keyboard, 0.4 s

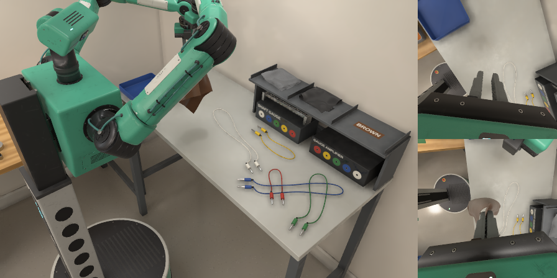R -50 597 1318, -14 98 13, 71 1 70, 2. L -94 727 1506, -2 99 13, 100 1 3, 18. Base. Camera 1891, 0 64 77, 100 0 0

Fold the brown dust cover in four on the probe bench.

R> x1 L> a2 r3 w3 e2 z20
